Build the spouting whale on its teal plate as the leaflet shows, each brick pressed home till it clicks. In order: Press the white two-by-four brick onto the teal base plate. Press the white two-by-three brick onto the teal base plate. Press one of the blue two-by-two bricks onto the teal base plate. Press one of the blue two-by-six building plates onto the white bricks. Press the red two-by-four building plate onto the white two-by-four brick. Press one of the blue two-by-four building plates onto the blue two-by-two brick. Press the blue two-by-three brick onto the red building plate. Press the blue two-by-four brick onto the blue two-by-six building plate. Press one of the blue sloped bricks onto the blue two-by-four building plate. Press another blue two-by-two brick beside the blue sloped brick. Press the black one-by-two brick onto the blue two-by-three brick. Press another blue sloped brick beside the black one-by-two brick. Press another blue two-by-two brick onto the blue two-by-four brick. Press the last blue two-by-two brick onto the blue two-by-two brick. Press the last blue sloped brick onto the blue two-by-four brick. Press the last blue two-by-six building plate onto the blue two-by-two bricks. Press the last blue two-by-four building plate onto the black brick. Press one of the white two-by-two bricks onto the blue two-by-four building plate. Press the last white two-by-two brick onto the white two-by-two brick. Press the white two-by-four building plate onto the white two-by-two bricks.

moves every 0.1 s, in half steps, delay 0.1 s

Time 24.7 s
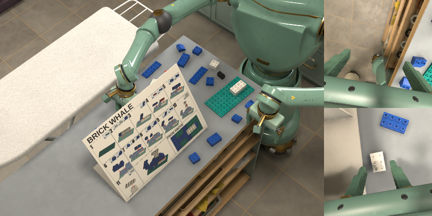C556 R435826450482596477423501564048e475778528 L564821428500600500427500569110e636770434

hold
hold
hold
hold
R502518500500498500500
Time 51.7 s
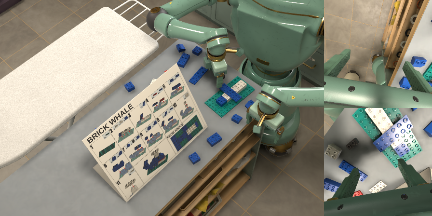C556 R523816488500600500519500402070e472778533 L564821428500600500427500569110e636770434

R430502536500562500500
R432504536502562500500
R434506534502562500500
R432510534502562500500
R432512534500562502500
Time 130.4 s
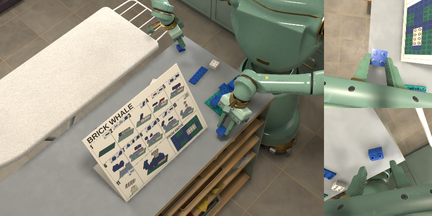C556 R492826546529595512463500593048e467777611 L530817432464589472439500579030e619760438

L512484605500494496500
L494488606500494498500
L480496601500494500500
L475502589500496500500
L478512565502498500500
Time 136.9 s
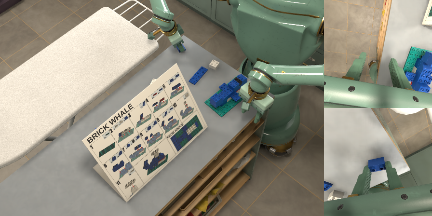C556 R492835546529595511463500593030e467778611 L555812437492599493434500575048e630751439

L547540455509500488500
L528534474506500492500
L513520489
hold
L502500500
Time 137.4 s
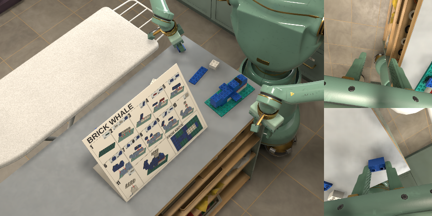C556 R492835546529595511463500593030e467778611 L564821428500600501434500575048e635758436

hold
R500496500
R504482496500492500500
R509468490500482500500
R517460479500464500500
R524458467500446500500
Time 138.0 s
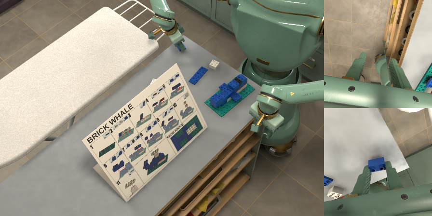C556 R492831545528595513457500590030e466777609 L564821428500600500434500575048e635758436

R526464461500438500500
R528468462500436500500
R528470462500436500500e487454407
R528472460500436500500
R526474457500434498500
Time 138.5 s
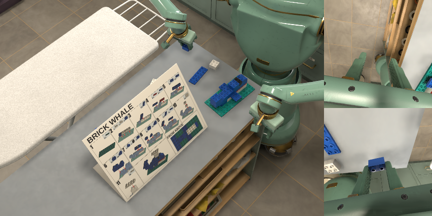C556 R499822535516595526415500553030e460766586 L564821428500600500434500575048e635758436

R526476459500436498500
R526478459500436500500
R526478457500434500500
R526480457500436500500
R527480455500436500500
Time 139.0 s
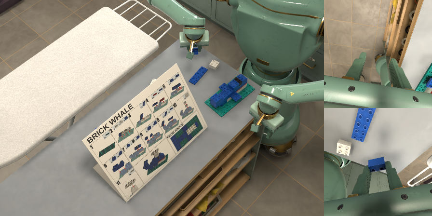C556 R506815523498595531400500494030e463758562 L564821428500600500434500575048e635758436

R527480455500436500500
R527482455500434500500
R527484455498436500500
R527486453498436498500
R527486453500434498500e529490454
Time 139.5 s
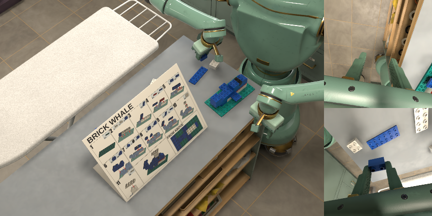C556 R514810509479595523426500433030e471754541 L564821428500600500434500575048e635758436

R529488454500434500500e532482458
R529488454498436500500
R529490452498436500500e528500462
R529494452500436500500
R531494452500434500500e522514465
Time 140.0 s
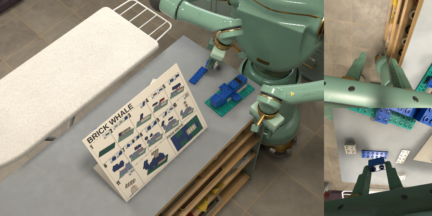C556 R521807497470595509473501404030e478752532 L564821428500600500434500575048e635758436

R531496452498436500500e516524469
R533500452498436500500e516534467
R533506452498434498500e514538471
R533514452500436498500e509546474
R530528458498442500500e510566472
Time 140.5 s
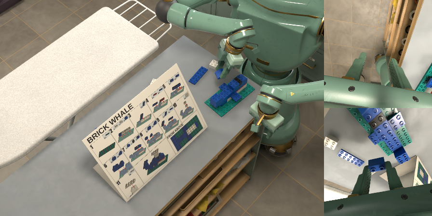C556 R531807482471595488540501408030e484762521 L564821428500600500434500575048e635758436

R526542463498450500500
R515548479498468500500
R504542492
R502526502
R502512502
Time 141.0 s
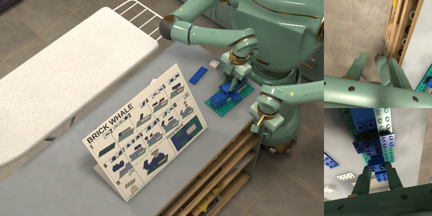C556 R535817475476595480566501424030e485776518 L564821428500600500434500575048e635758436

hold
hold
hold
R502502504502500500500
R504504504
R504502504
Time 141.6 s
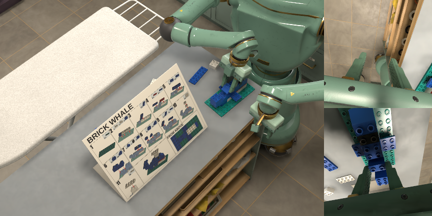C556 R535819476476595480565501424030e485777518 L564821428500600500434500575048e635758436

R504502504
R504502504
R504504504
R502506502
R502506502
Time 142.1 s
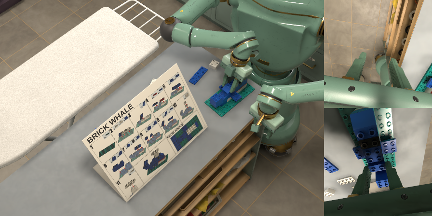C556 R536820477476595480565501424030e485777517 L564821428500600500434500575048e635758436

R500508500
R500510500
R500512500
R500514500
R500510500
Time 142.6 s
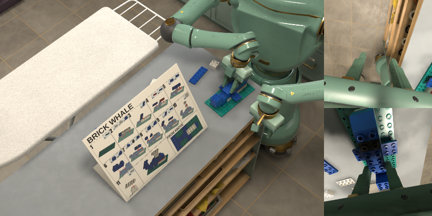C556 R536822477475595480565501424030e485779517 L564821429500600500434500575048e635758436

hold
hold
R500512500
R500514500
R500516500
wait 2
R500508502
R500500502
hold
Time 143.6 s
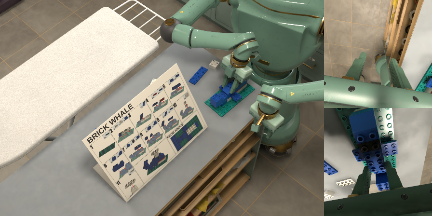C556 R536822477476595480565501424030e485779517 L564821428500600500434500575048e635758436

R500498502502500502518
hold
hold
hold
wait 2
R502478502e500492500
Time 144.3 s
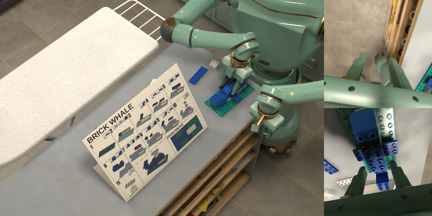C556 R536822477475595481565502424048e485778517 L564821428500600500434500575048e635758436

R498456504500502498500e498470504
R487448515502516496500e491442514
R474452531504534494540e483436525
R464470542505548490540
R459490550505558488540
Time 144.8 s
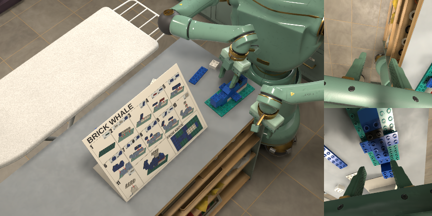C556 R533811481476596486551501414081e481765523 L564821428500600500434500575048e635758436

R455504552505562486522
R455512554505564484500
R457520552503564486500
R457524550501562486500e456518566
R457530550499562486500
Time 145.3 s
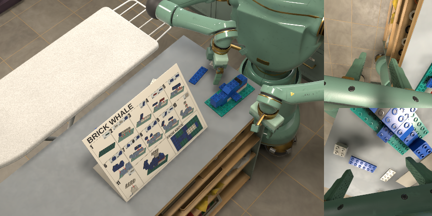C556 R521814495486599501496500400110e470764539 L564821428500600500434500575048e635758436

R457534550497562486500
R461536546495558488500
R466538540495552490500
R472536530496540492500
R481530519498526494500
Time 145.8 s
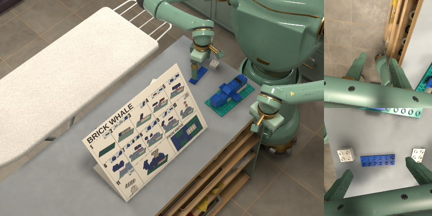C556 R510824507498600501445500416110e461772559 L564821428500600500434500575048e635758436

R491518510498514498500
hold
hold
hold
hold
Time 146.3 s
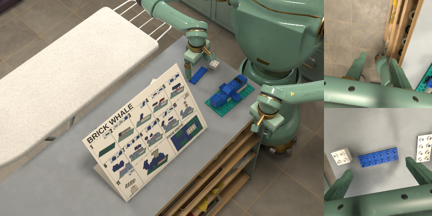C556 R508827508500600500438500422110e460774562 L564821428500600500434500575048e635758436

R500522498
R500544496
R500546496
R500536500
R500520502
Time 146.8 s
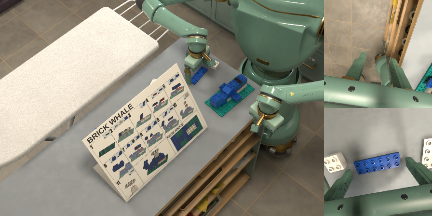C556 R508835507500600500438500422110e460778561 L564821428500600500434500575048e635758436

hold
R502500500
R502500500500500500460
R500500500500500500460
R500498500500500500460
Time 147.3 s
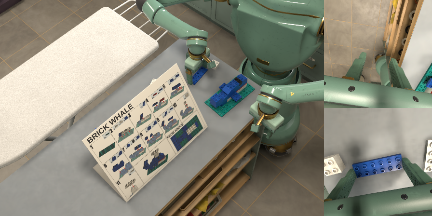C556 R508837508500600500438500422094e460780561 L564821428500600500434500575048e635758436

R500498502500500500490
R502498502500500500490
R502500500500500500490
R500500500
hold
hold
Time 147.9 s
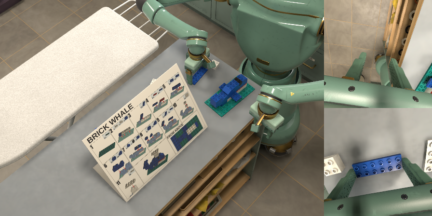C556 R508837507500600500438500422095e460780561 L564821428500600500434500575048e635758436

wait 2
R504480496500506500500
R507460490500514500500
R511448475500532500500
R516446459500550500500
R521450451500560500500
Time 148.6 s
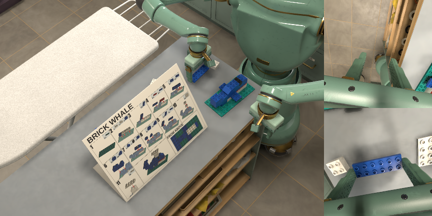C556 R509830505500600500428500430095e461775558 L564821428500600500434500575048e635758436

R523454449500564500500
R523460449500564500500
R523464449500564502500
R523466449500564500500e528460458
R523470451498562500500e528468462
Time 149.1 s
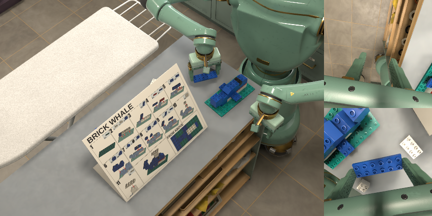C556 R516817489500600501401500488095e469758542 L564821428500600500434500575048e635758436

R521476451498562500500
R523478449498564500500
R521482449498564502500
R521488449500564502500
R521498453500560500500
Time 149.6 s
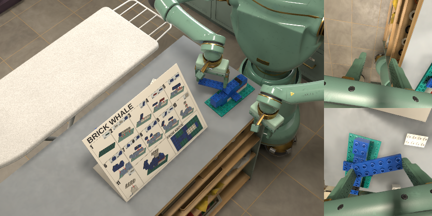C556 R521812477500600500409500541095e477751534 L564821428500600500434500575048e635758436

R520508459498552500500
R514520471498538500500
R509528482498524500500
R502522492
R500510498
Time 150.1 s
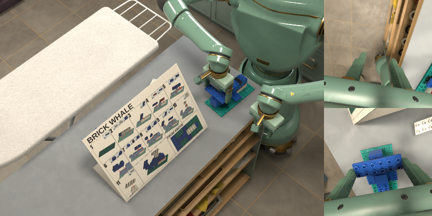C556 R525815467500600501434500576095e485749525 L564821428500600500434500575048e635758436

hold
hold
hold
R500502502
R500506504
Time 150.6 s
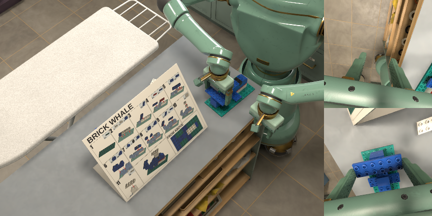C556 R525817466500600500435500576095e485750525 L564821428500600500434500575048e635758436

R498508504
R498508502
R500510500
R502510500
R502514500
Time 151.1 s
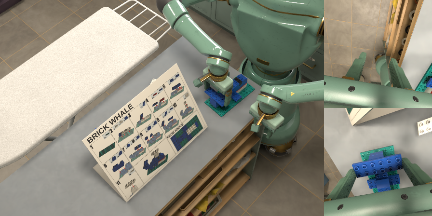C556 R525819467500600500435500576095e485750525 L564821429500600500434500575048e635758436

R502516500
R502512502
hold
hold
R502506502
R502500502
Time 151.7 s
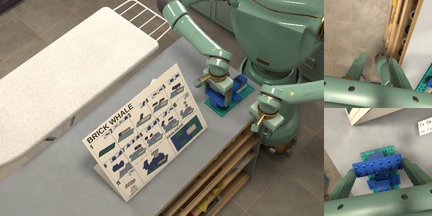C556 R525819467500600500435500576095e485751525 L564821429500600500434500575048e635758436

R502498502
R502498502500500500515
hold
hold
hold
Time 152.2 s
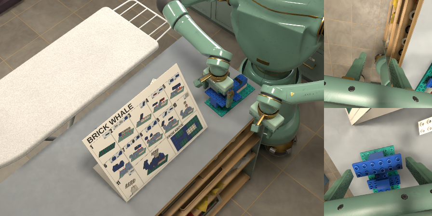C556 R525819467500600500435500576110e485751525 L564821428500600500434500575048e635758436

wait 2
R500484502
R500464502
R500446500
R502438500
R502444502
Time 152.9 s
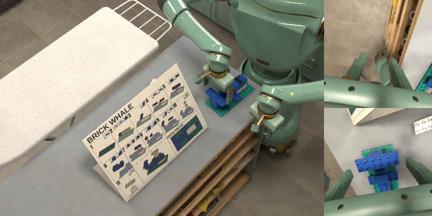C556 R525811467500600500435500576110e486745527 L564821428500600500434500575048e635758436

R500454502
R500474500
hold
hold
hold
